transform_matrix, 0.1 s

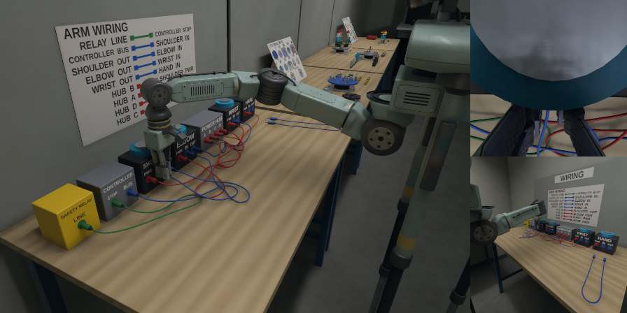R 787 312 58, -1 0 -100, 3 -100 0, 12. Base. Camera 203 959 547, 42 -78 -46, -88 -47 0
matrix: 1.000 0.027 -0.007 0.787 0.027 -1.000 -0.003 0.312 -0.007 0.003 -1.000 0.058; gripper: 0.012
base: 0.000 0.000 0.000

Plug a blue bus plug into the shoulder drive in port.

matrix: 1.000 0.026 0.013 0.797 0.026 -1.000 -0.001 0.311 0.013 0.001 -1.000 0.058; gripper: 0.000
